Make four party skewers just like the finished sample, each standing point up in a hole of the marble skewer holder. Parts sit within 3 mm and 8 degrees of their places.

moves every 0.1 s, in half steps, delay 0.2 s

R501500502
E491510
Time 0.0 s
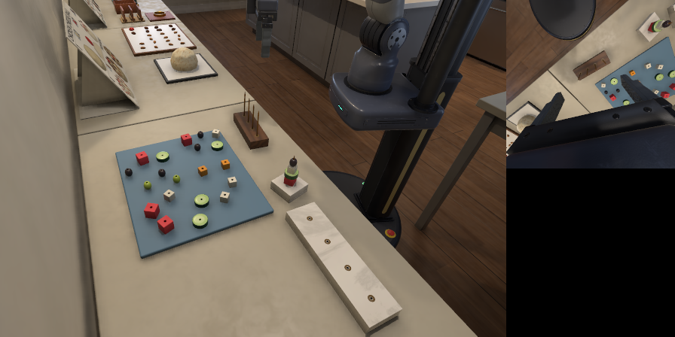C543 R514580459500600500510500400110e587490489

E470535
R500498500 E445565
E427585
E428585
E447562
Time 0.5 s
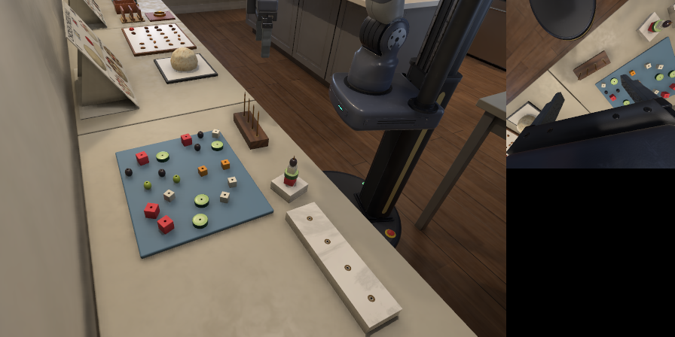C543 R514580459500600500510500400110e587490489

hold
hold
hold
hold
hold
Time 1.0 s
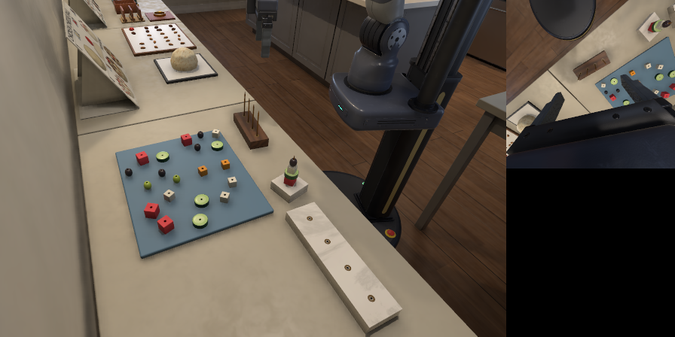C543 R514580459500600500510500400110e587490489

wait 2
B503504504
B509513515
B517524527
B525534539
B530542547
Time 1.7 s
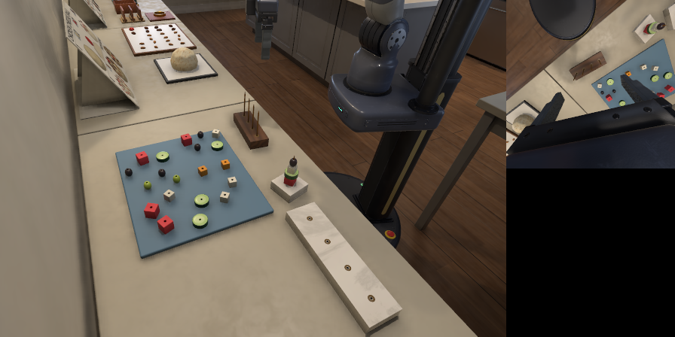C543 R513580449500600500514500401110e584490481

B532548553
B533550555
B533549555
B530544550
B526537543
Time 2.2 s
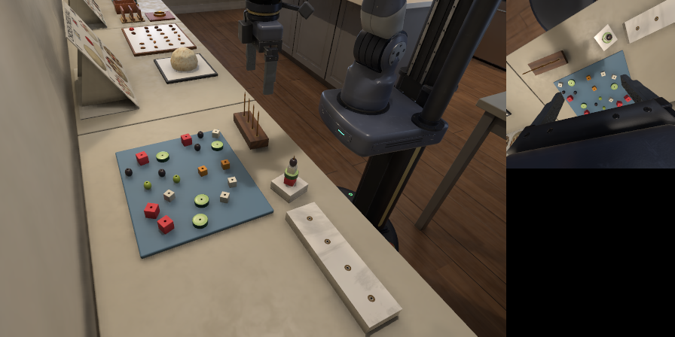C543 R512580399500600500533500406110e575490446

B520528532
B512517520
hold
hold
hold
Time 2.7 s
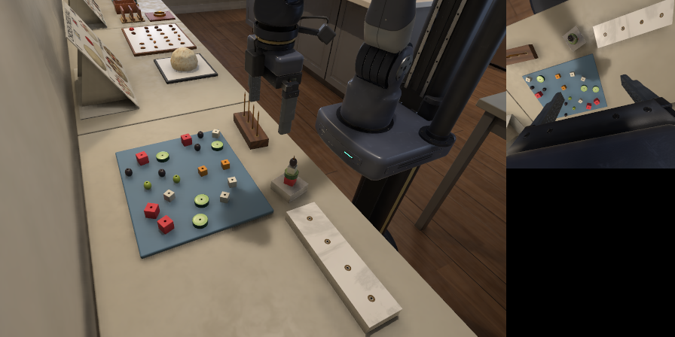C543 R515580374500600500543500410110e574490427

hold
hold
hold
R513508507
R524518512
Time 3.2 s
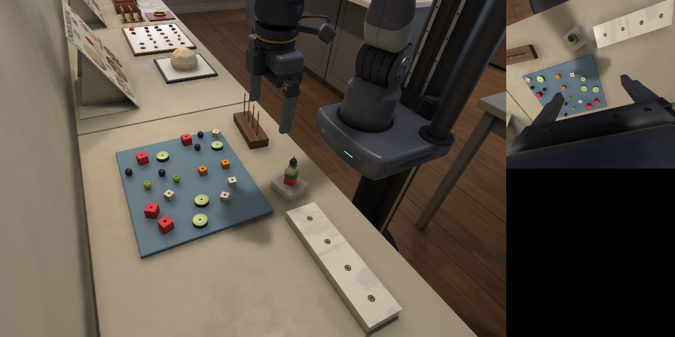C543 R515580375500600500543500410110e574490428

R537526517
R546532522
R556538524
R562540525
R563542528
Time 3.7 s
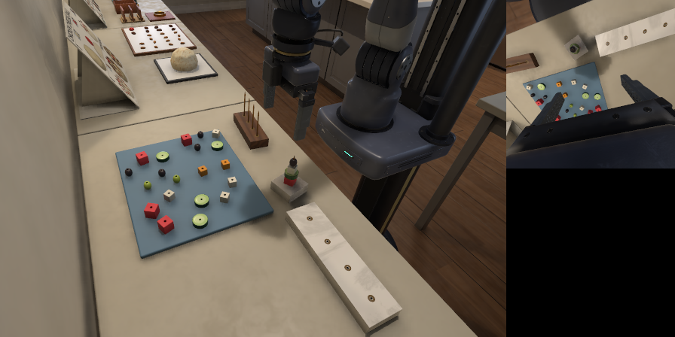C543 R526588379500600500543500410110e579489431

R563544528
R561542527
R560542525
R554538523
R549534520
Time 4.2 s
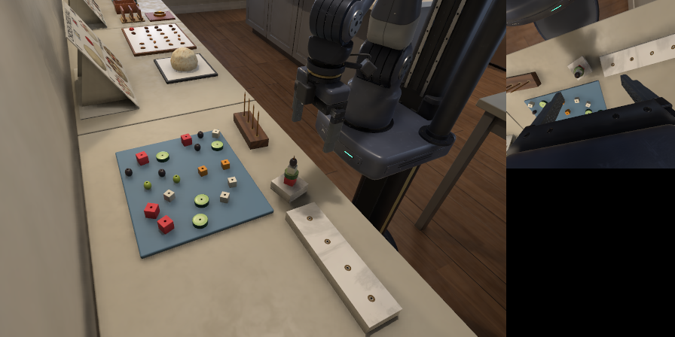C543 R545601387500600500543500410110e585488436

R539528518
R528522513
R515512508
hold
hold
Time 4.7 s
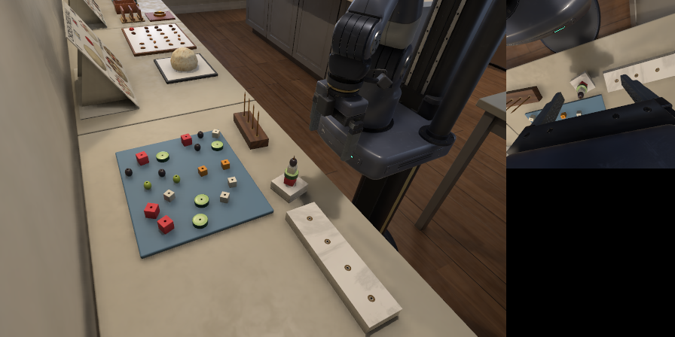C543 R553607390500600500543500410110e587487437

hold
R494504515500500500491
R488512532500500500475
R483518545
R478520554500500500468
R474524564
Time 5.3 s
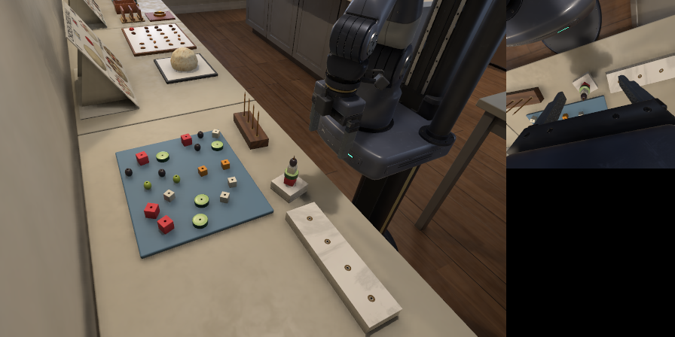C543 R551609394500600500543500410093e587487438

R473526568500500500467
R472526571
R473524570502500500470
R476522566
R479522559501500502478
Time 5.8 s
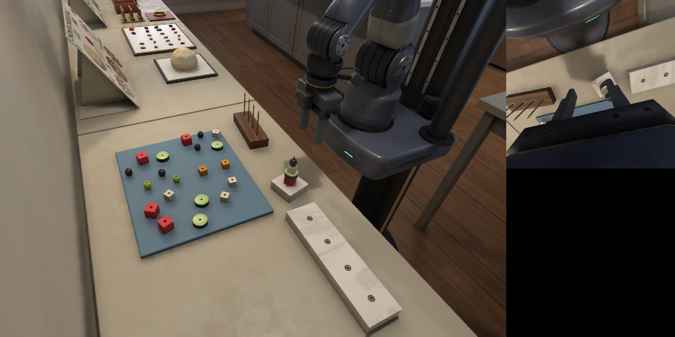C543 R544616412501600499543499410048e583488439

R484520550
R487514538
R490506522
R496502507
hold
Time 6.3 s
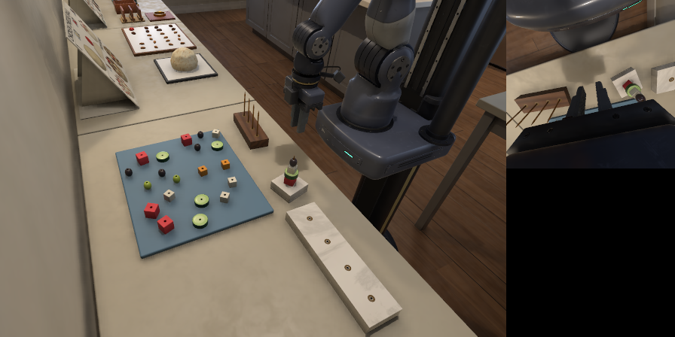C543 R539621425500600500543500410022e578488439

hold
R486496513
R470492523500500500503
R455488534
R447486541500500500497
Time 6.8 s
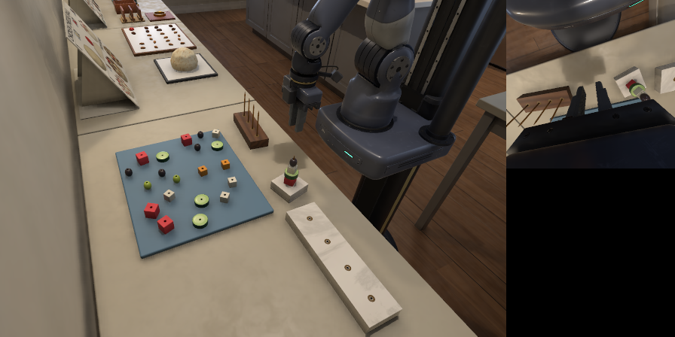C543 R537620427500600500543500410022e577488440

R442486544
R440488545
R440492543
R447500541
R457506535
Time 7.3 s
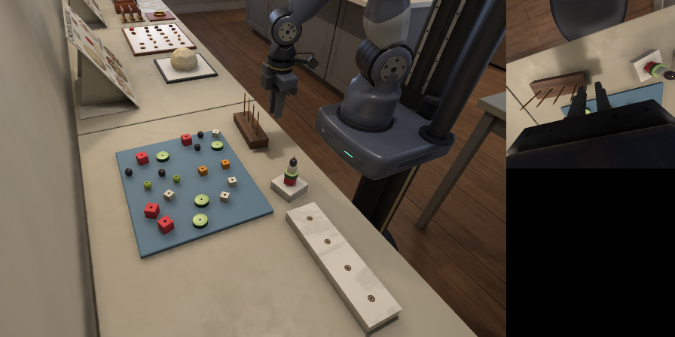C543 R522617438500600499543499410019e570490443

R466506529
R482504516500500500503
hold
R500500500502500500496
hold
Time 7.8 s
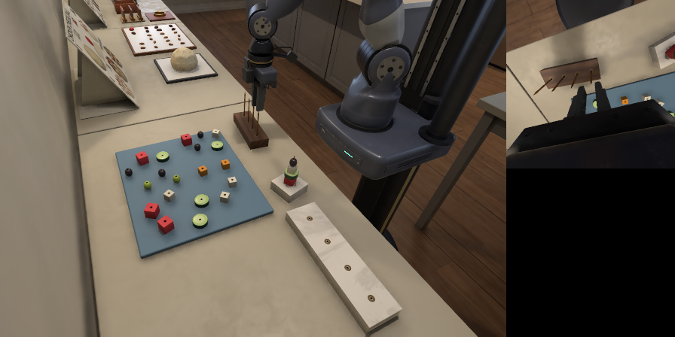C543 R513618445500600499543499410022e563492445

hold
hold
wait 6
R502510500
R504524501
R504534499
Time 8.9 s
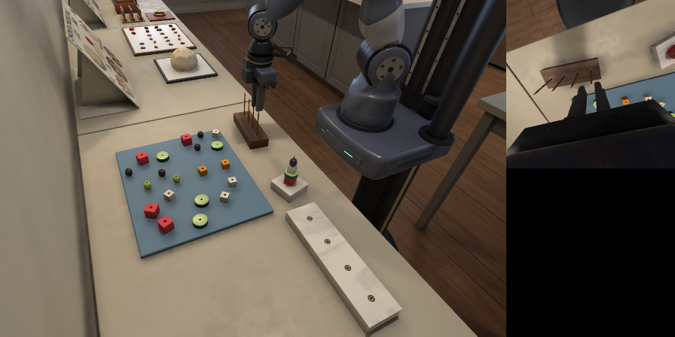C543 R513618445500600500543500410018e563492444

R502538499
R500540498
R500540500
R502534500
R502528500
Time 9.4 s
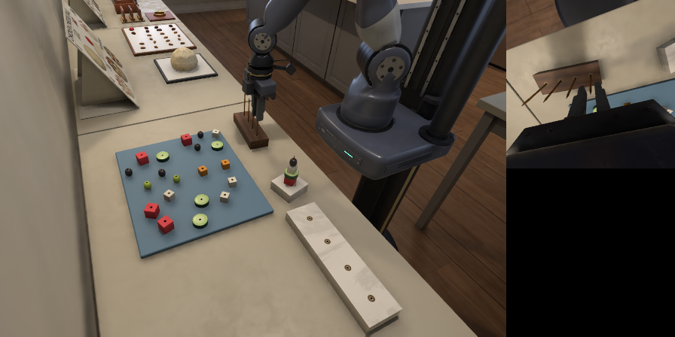C543 R514628445500600500543500410018e553496444

R502516500
hold
hold
hold
R500498500500500500492
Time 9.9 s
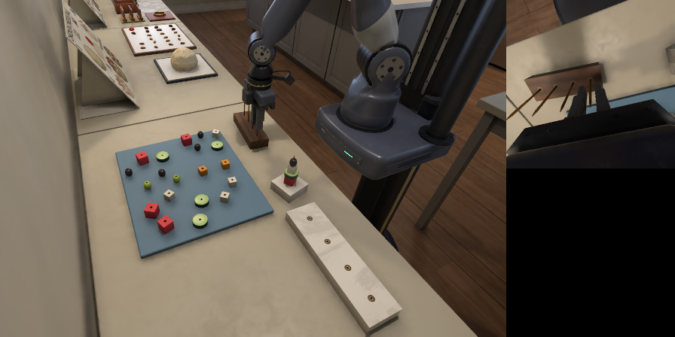C543 R514633445500600500543500410018e549498444

hold
R500500500500500500492
R502500500500500500496
hold
R500500500500500500497
R500500500
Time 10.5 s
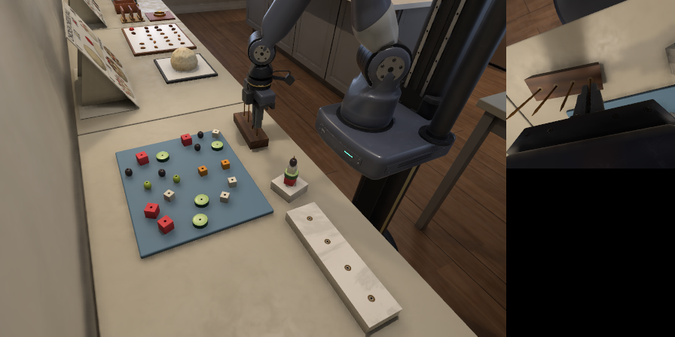C543 R514633445500600500543500410004e549498444

hold
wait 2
R502498500
R502496500
R500492502
R500492502
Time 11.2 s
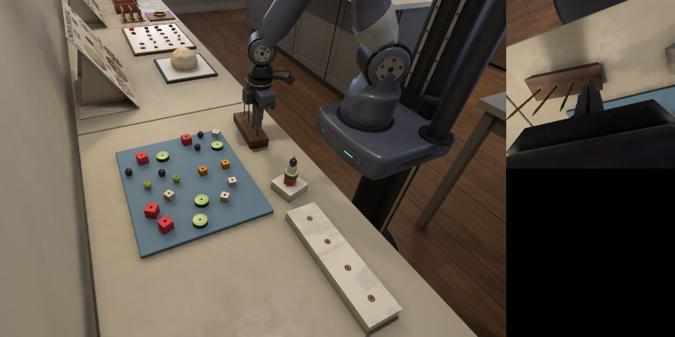C543 R514633445500600500543500410003e549498444

R502492500
R502492500
R502492500
R502494500
hold
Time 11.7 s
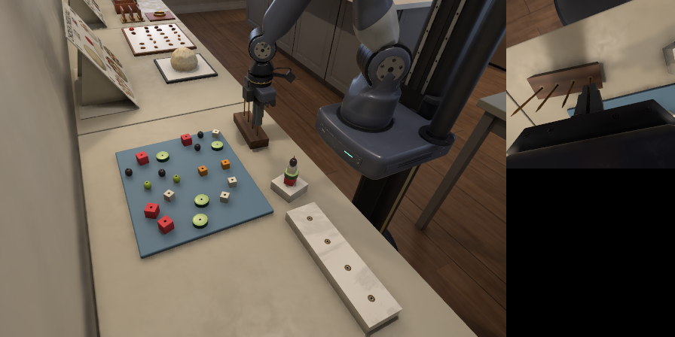C543 R514631445500600500543500410003e551496444

R500498500
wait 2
R502486500
R502472500
R500462500
R500456498
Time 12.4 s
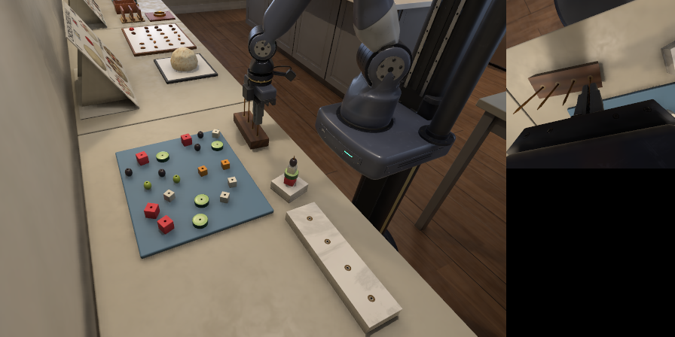C543 R514628445500600500543500410003e555495444

R500454490
R499458477
R500472459
R499486444
R498496434
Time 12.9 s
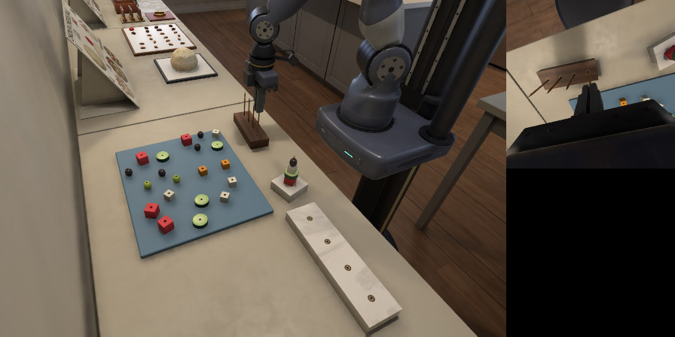C543 R514617441500600500543500409003e565491442

R497498429
R496498425
R495498419
R498500415
R500498414
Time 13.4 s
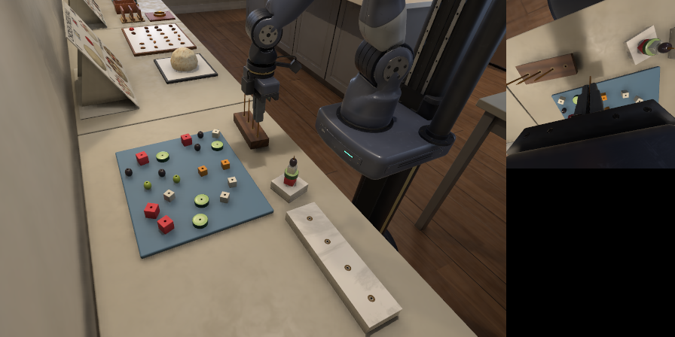C543 R513616422500600501543501410003e564492435

R509498412
R517498412
R529500416
R538502419
R545502416
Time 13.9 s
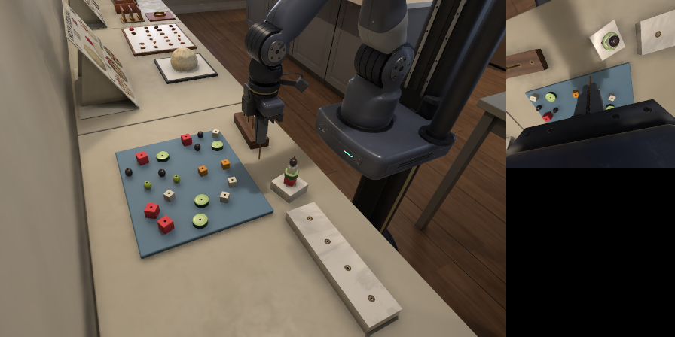C543 R515616398500600501543501410003e563494425

R545502418
R543502418
R543502416
R546502414
R547502417498500500500
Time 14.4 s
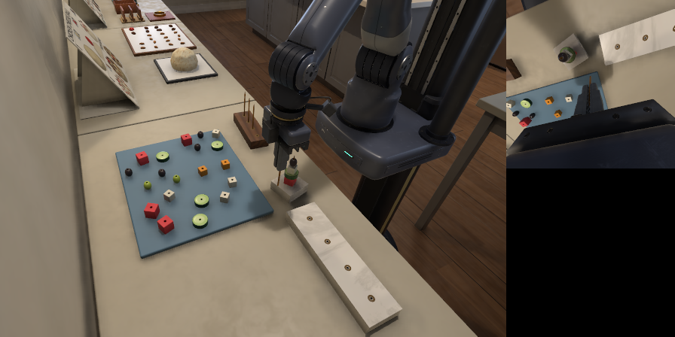C543 R528616372500600501543501410003e566496415

R548502421
R551504428
R552504432
R551504434
R549504436
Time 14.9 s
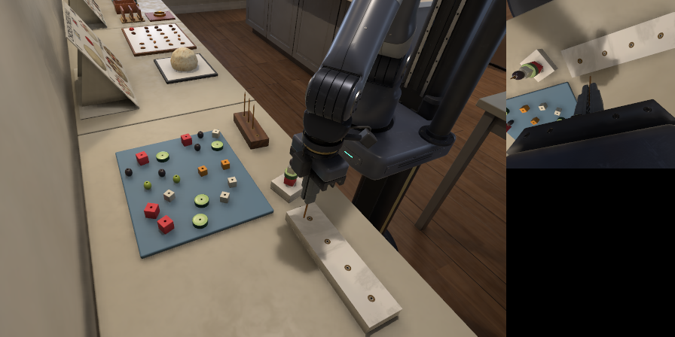C543 R540617352500600501543501410003e570500403

R548502438
R547502442
R545502443
R542500446
R539500448
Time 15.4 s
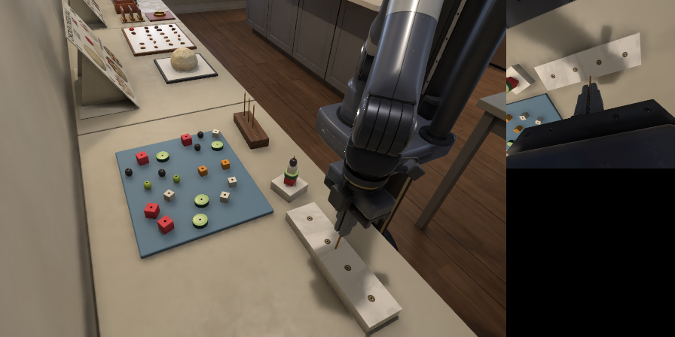C543 R554619334500600500543500410003e575504393

R537500451
R534502455
R528506462
R524510471
R516518483
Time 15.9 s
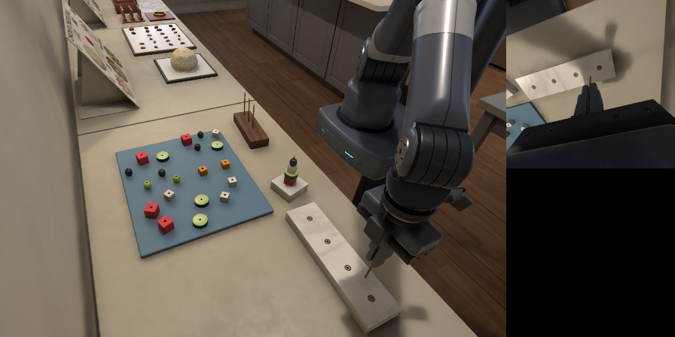C543 R564619320500600500543500410003e579510385

R508524494
R502518500
hold
hold
hold
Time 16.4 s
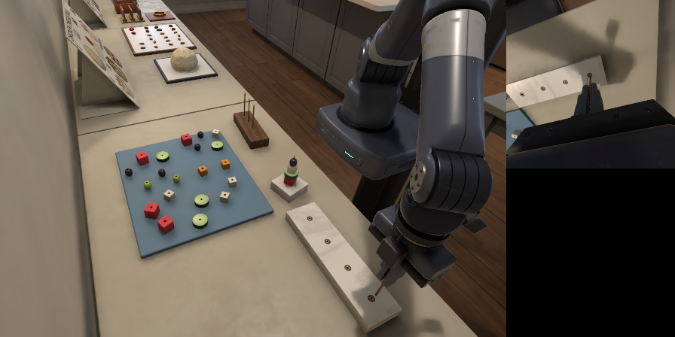C543 R567624317500600500543500410003e579513382

hold
hold
R501498504
hold
hold
R500498502
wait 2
R497500503
R495504503
R496506501
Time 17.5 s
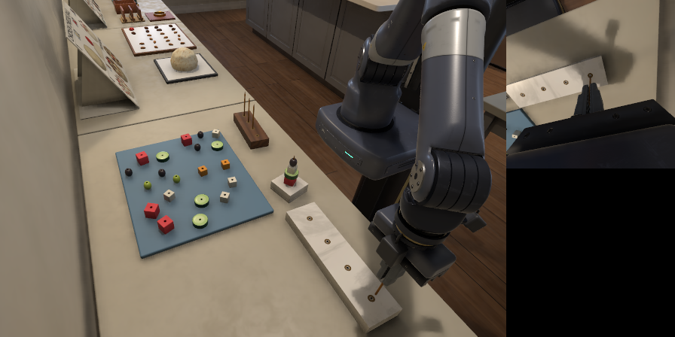C543 R566624317500600500543500410003e579512382

R498508501
R498508501
R500508502
hold
R501500504
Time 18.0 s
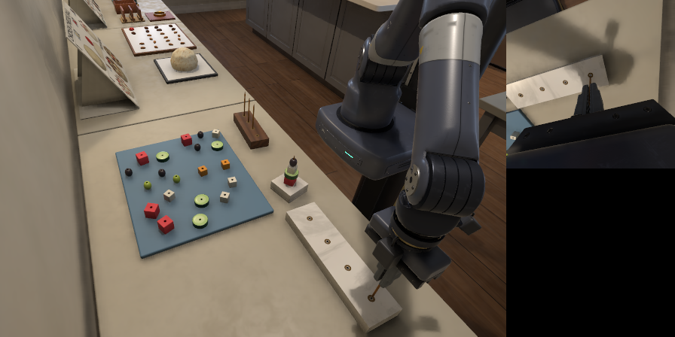C543 R566626317500600500543500410003e579514381

hold
hold
hold
R500500502
R500502502
R500504502
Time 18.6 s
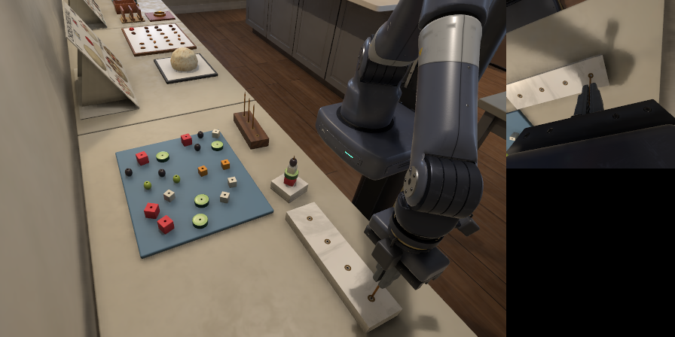C543 R566627317500600500543500410003e579514381

R500506502
R500504502
R500502502
R500502502
R500504502
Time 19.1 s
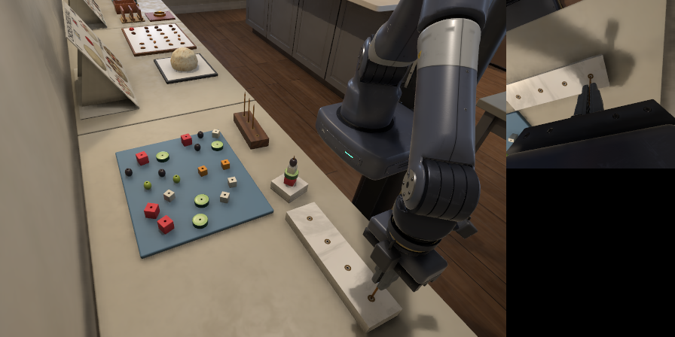C543 R566628317500600500543500410003e579514380

hold
R500502502
hold
R500502502
R500502502
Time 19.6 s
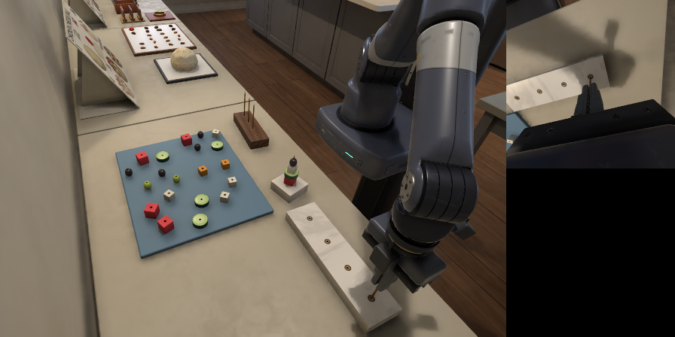C543 R566629317500600500543500410003e578515380

R501504504
R501506504
R500506502
R500506502
R500504502
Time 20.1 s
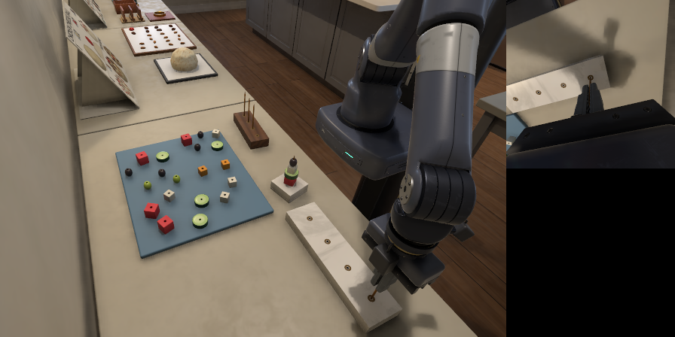C543 R566631317500600500543500410003e578515379

R500504502
R500504502
R501502502
R501502502
hold
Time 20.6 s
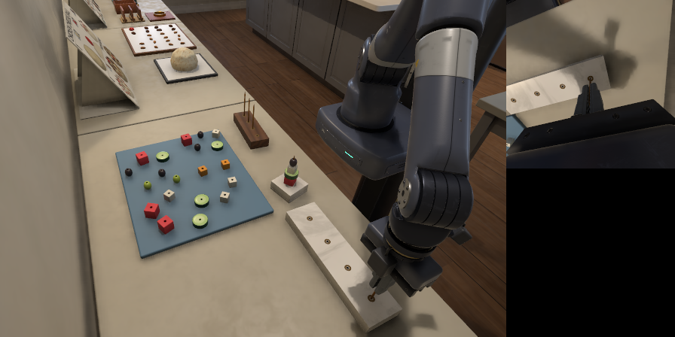C543 R566632317500600500543500410003e578516378

R500502502
hold
R500502502
hold
R500500502
